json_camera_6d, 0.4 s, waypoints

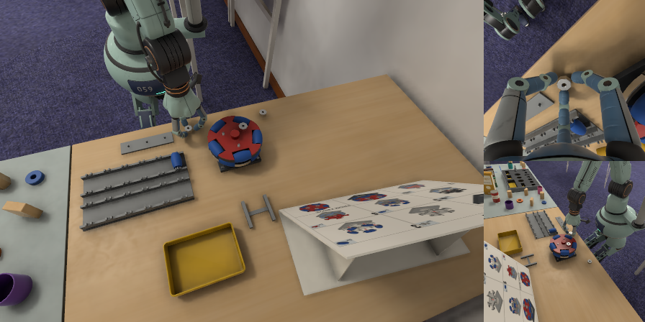R -161 -101 696, -3 50 87, 60 70 -38, 27, tips 0 -21 146, 19 10 146, -20 11 146. Base. Camera 572, 3 -50 -86
{"arm": {"position": [-0.161, -0.101, 0.696], "rotation": [0.799, -0.509, 0.320, 0.601, 0.701, -0.385], "gripper": 0.027, "thumb": [0.000, -0.021, 0.146], "index": [0.019, 0.010, 0.146], "middle": [-0.020, 0.011, 0.146]}, "base": [0.000, 0.000, 0.000]}

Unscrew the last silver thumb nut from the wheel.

{"arm": {"position": [-0.160, -0.108, 0.685], "rotation": [0.794, -0.514, 0.324, 0.607, 0.696, -0.384], "gripper": 0.027, "thumb": [0.000, -0.020, 0.147], "index": [0.017, 0.010, 0.146], "middle": [-0.018, 0.010, 0.147]}, "base": [0.000, 0.000, 0.000]}
